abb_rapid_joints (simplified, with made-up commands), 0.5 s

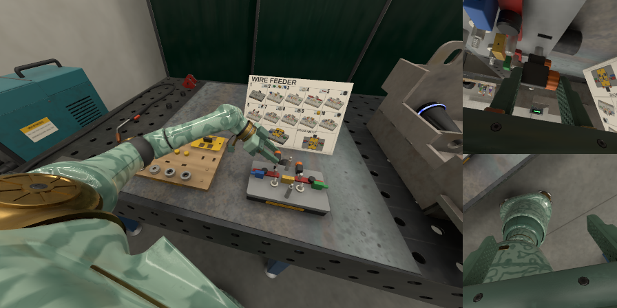R joints 136 50 -88 123 -98 126 -147, 335 -195 333, 0 0 -100, 0 -100 0, 110. L joints 55 46 -45 99 110 -67 -18, 555 145 113, 29 -74 -60, 93 37 0, 43. Torso joints 305. Base. Head 35 44. Camera 146 47 494, 59 41 -70, 57 -82 0
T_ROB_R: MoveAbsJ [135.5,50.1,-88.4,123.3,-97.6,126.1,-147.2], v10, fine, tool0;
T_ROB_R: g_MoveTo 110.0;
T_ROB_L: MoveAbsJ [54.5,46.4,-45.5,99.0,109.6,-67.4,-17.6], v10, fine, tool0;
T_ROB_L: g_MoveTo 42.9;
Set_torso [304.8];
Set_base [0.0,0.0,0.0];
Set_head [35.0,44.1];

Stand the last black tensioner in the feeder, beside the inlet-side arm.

T_ROB_L: MoveAbsJ [53.3,45.2,-45.5,96.7,109.6,-66.9,-20.6], v40, fine, tool0;
T_ROB_L: g_MoveTo 34.1;
Set_base [0.1,0.0,0.0];
